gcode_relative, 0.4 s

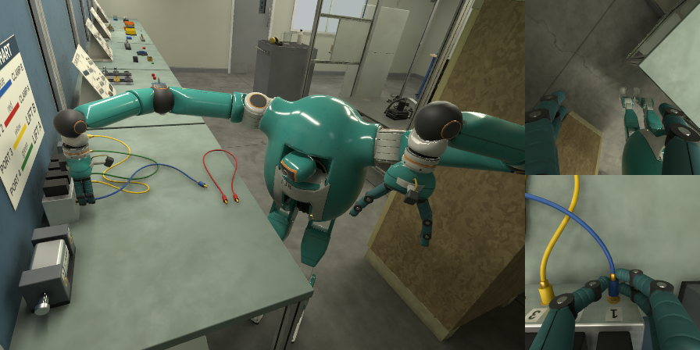R 549 -519 59, 1 -1 -100, 62 79 0, 8, tips 0 -12 145, 12 12 146, -12 14 146. L 398 269 244, 0 0 -100, 0 -100 0, 126, tips 0 75 145, 12 -74 147, -12 -74 147. Base. Camera 962 184 629, -79 -31 -53, -44 89 12

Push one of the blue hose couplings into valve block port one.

T1 G91 G1 X8.0 Y-7.1 Z-0.3 A0.0 B0.0 C0.0 S0.0
